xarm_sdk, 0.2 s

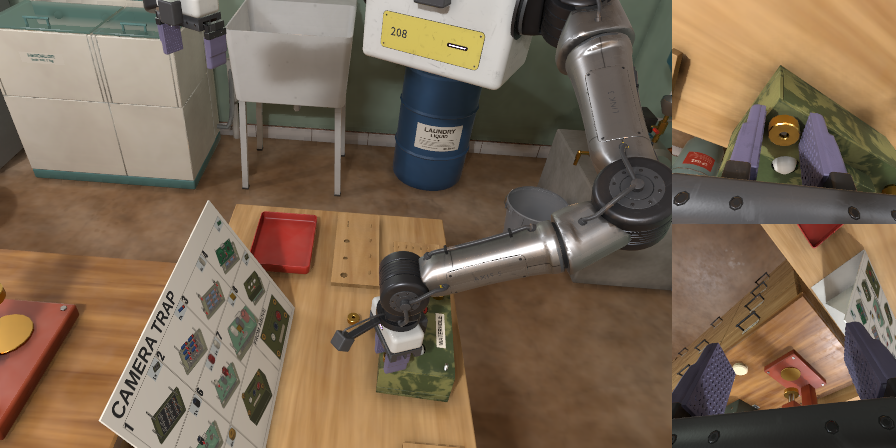R 409 -300 472, 0 0 -100, 0 100 0, 94. L 501 185 92, 0 0 -100, -64 -77 0, 32. Base. Camera 1013 372 803, -67 -40 -63, -55 84 4
right.set_servo_cartesian([409.5, -299.6, 472.0, -180.0, 0.0, -180.0])
right.set_gripper_position(850)
left.set_servo_cartesian([501.4, 185.0, 92.2, 179.9, 0.1, -39.6])
left.set_gripper_position(285)
base.move(0.0, 0.0, 0.0)

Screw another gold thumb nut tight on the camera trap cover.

left.set_servo_cartesian([502.2, 185.6, 92.2, 179.9, 0.1, -16.6])
base.move(-0.2, -0.1, 0.0)
